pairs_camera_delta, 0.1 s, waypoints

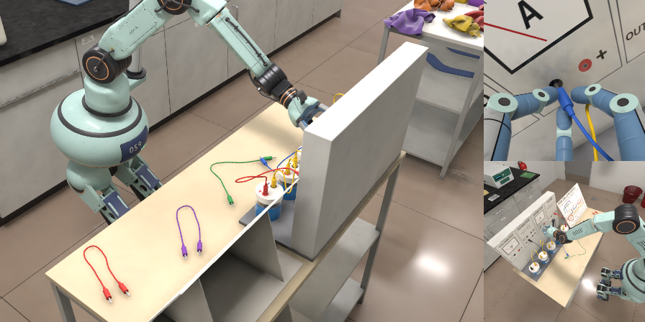R 243 -63 1351, 64 68 -34, -58 73 37, 16, tips 0 -16 145, 14 9 145, -13 7 145. Base. Camera 984, 2 -79 -61

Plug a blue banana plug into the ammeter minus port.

position x=+1 y=-3 z=-1 rotation rx=+0.0 ry=-0.1 rz=+0.2 grip=-4 thumb thumb_x=+0 thumb_y=+1 thumb_z=+2 index index_x=-3 index_y=-2 index_z=+2 middle middle_x=+1 middle_y=+0 middle_z=+2 | base forward=+0 left=+0 turn_left=+0.0
